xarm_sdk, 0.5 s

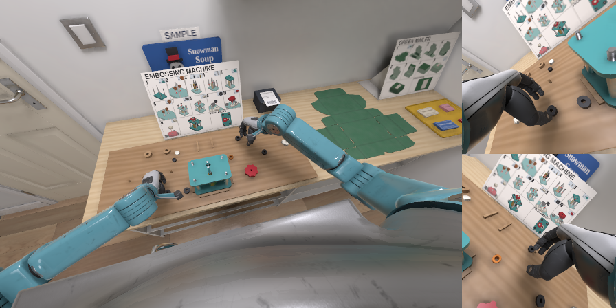R 485 -177 111, -1 15 -99, 99 11 0, 35, tips 15 22 124, 24 72 126, 6 72 125. L 367 179 67, 5 -2 -100, -97 -23 -4, 40, tips 15 -19 124, 24 -74 125, 6 -74 125. Base. Camera 111 -17 624, 52 -13 -85, -24 -97 0
right.set_servo_cartesian([484.5, -176.6, 111.4, 179.8, -8.4, 96.1])
right.set_gripper_position(314)
right.move_thumb(15.0, 21.8, 124.0)
right.move_index(23.7, 72.1, 125.5)
right.move_middle(6.4, 72.3, 125.0)
left.set_servo_cartesian([367.1, 179.1, 66.9, -177.4, -1.5, -76.8])
left.set_gripper_position(353)
left.move_thumb(15.0, -19.3, 124.4)
left.move_index(23.9, -74.0, 125.1)
left.move_middle(6.3, -74.2, 125.0)
base.move(0.0, 0.0, 0.0)

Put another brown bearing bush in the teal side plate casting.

right.set_servo_cartesian([595.4, -240.4, 72.4, 178.1, -1.0, 111.0])
right.set_gripper_position(316)
right.move_thumb(15.1, 21.4, 124.6)
right.move_index(23.7, 72.3, 125.6)
right.move_middle(6.3, 71.9, 125.7)
left.set_servo_cartesian([365.2, 184.2, 49.9, -176.9, 0.0, -76.4])
left.set_gripper_position(352)
left.move_thumb(15.2, -19.2, 124.2)
left.move_index(24.0, -74.2, 125.1)
left.move_middle(6.3, -74.6, 125.1)
base.move(0.0, -0.1, 0.0)
